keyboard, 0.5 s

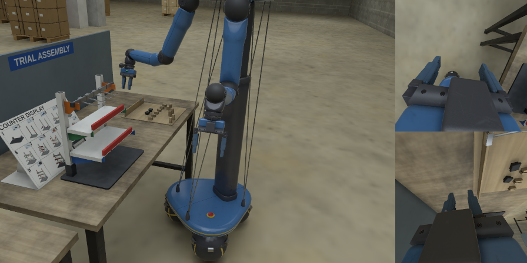R -451 652 2046, -12 93 -36, 97 3 -23, 32. L 66 574 1050, -8 94 -34, -99 -3 17, 94. Base. Camera 1537, 2 42 91, 100 -4 0

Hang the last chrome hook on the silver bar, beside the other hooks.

R> d74 f25 w61 k5 e1 j2
